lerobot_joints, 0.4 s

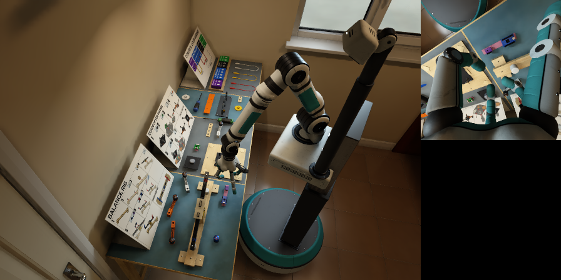R joints -48 24 128 0 27 20, 326 301 158, 0 -1 -100, 88 48 -1, 43, tips 0 -29 133, 110 -35 132, 17 24 132, -17 24 133, -112 -36 131. Torso joints 780. Base. Camera -18 1058 1378, 33 -56 -76, -86 -52 1
{"j1.pos": -48.5, "j2.pos": 24.5, "j3.pos": 128.4, "j4.pos": 0.0, "j5.pos": 27.4, "j6.pos": 19.9, "grip.pos": 27, "thumb_x.pos": 0.0, "thumb_y.pos": -29.0, "thumb_z.pos": 132.9, "index_x.pos": 109.7, "index_y.pos": -35.3, "index_z.pos": 132.2, "middle_x.pos": 17.3, "middle_y.pos": 23.9, "middle_z.pos": 132.4, "ring_x.pos": -17.1, "ring_y.pos": 23.8, "ring_z.pos": 132.6, "little_x.pos": -111.5, "little_y.pos": -36.0, "little_z.pos": 130.5, "t1.pos": 780.0, "forward.pos": 0.0, "left.pos": 0.0, "turn_left.pos": 0.0}

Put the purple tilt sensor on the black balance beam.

{"j1.pos": -47.9, "j2.pos": 34.6, "j3.pos": 127.2, "j4.pos": -1.0, "j5.pos": 18.3, "j6.pos": 29.1, "grip.pos": 27, "thumb_x.pos": 0.0, "thumb_y.pos": -29.0, "thumb_z.pos": 132.9, "index_x.pos": 113.8, "index_y.pos": -36.5, "index_z.pos": 128.0, "middle_x.pos": 16.8, "middle_y.pos": 23.7, "middle_z.pos": 132.6, "ring_x.pos": -17.2, "ring_y.pos": 23.6, "ring_z.pos": 132.8, "little_x.pos": -112.5, "little_y.pos": -36.4, "little_z.pos": 129.6, "t1.pos": 780.0, "forward.pos": 0.0, "left.pos": 0.0, "turn_left.pos": 0.0}
